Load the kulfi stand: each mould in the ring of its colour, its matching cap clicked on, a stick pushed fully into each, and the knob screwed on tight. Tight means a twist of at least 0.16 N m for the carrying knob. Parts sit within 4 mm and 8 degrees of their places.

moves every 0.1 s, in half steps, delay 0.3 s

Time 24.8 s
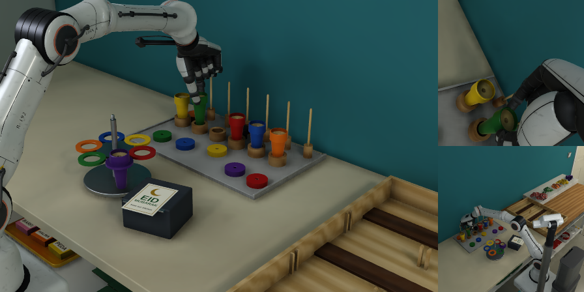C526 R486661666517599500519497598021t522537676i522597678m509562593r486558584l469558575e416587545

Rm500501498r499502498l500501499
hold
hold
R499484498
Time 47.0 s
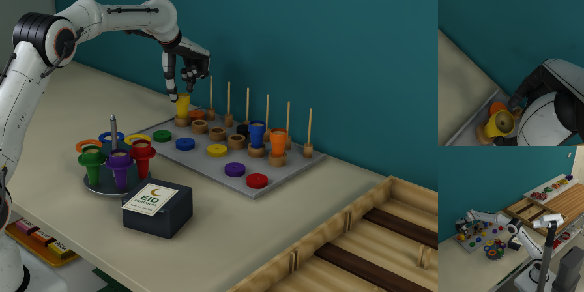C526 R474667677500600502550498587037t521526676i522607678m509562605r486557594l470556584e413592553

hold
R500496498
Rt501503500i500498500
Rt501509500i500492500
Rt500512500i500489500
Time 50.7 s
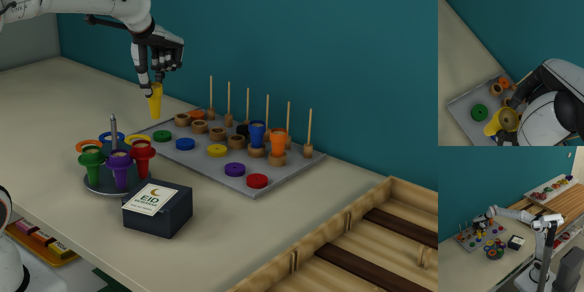C526 R457644627502600505534495594023t522537676i522597677m509564589r485561579l469560572e388566503

R483502454
R491514479
hold
hold
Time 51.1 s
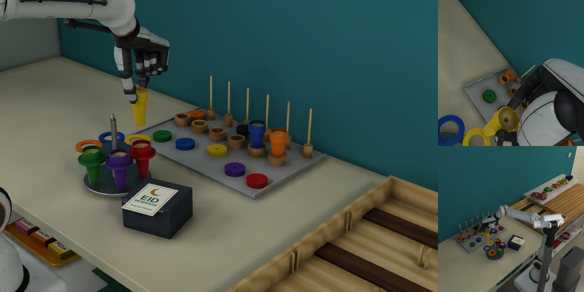C526 R451640610502600505529495596023t522537676i522597677m509564589r485561579l469560572e380566492

hold
hold
R500508498
R500520498498498501500
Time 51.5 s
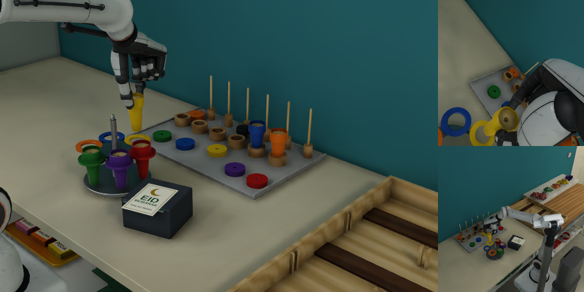C526 R449642608500600503528497596023t522537676i522597677m509564589r485561579l469560572e379566491

R500538498
R502554500498500501500
R500566498
R500568498
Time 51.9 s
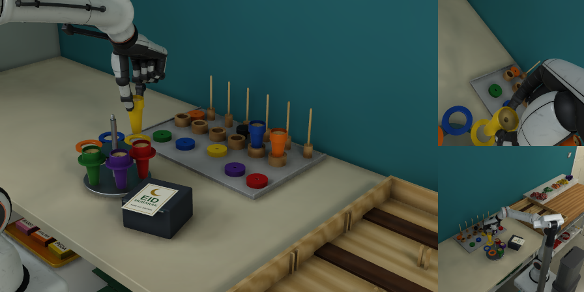C526 R449644608500600502528498596023t522537676i522597677m509564589r485561579l469560572e380566492

R499560498
R499550498
R498534500
R498518500
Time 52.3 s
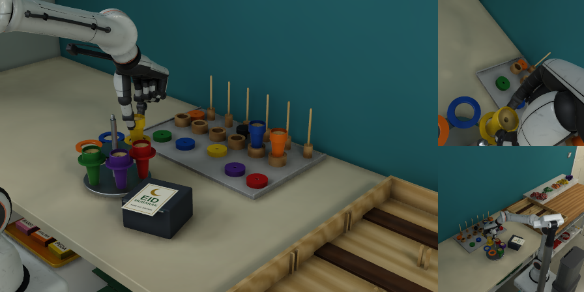C526 R449660608499600501528500596023t522537676i522597677m509564589r485561579l469560572e383566496

R500506498
R499502498
R499502498
hold
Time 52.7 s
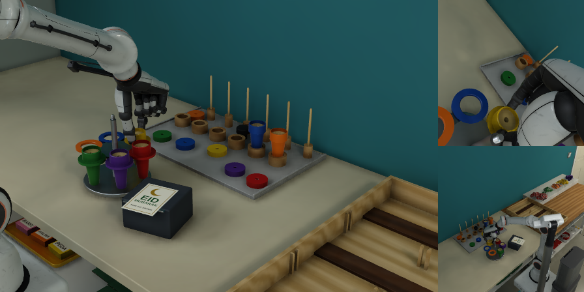C526 R449666608499600501528499596023t522537676i522597677m509564589r485561579l469560572e384566497

Rt501511498i501489498
Rt500504499i500496499
Rt500499500i500501500
Rt500499500i500501500
Rt500498500i500502500
Rt500498500i500502500
Rt500497500i500503500
Rt501496500
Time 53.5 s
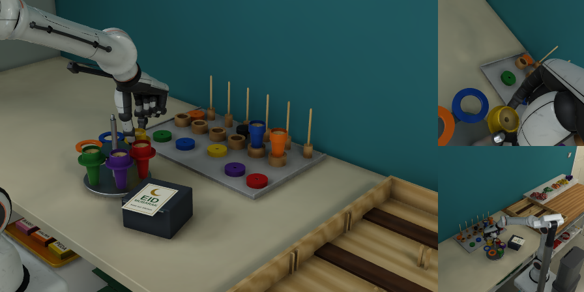C526 R449667608499600501528499596025t522535676i522599677m509564589r485561579l469560572e384566497

Ri501500500
Ri501498500
Ri500498500
hold
Rt500501500
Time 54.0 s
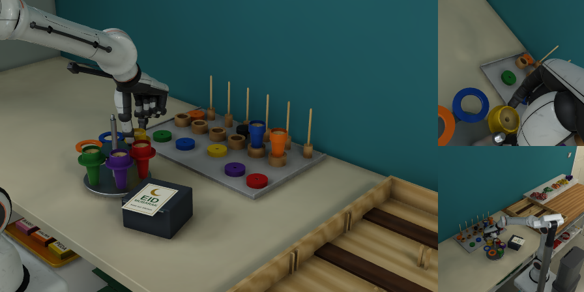C526 R449667608499600501528499596031t522532676i522602677m509564589r485561579l469560572e384566497

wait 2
R502490499
R504480499
R518466502t499498500m500499503r500499502l500499502
R537458507i500502500m500499508
R564466514500500498500m500499508r500497509l501497507
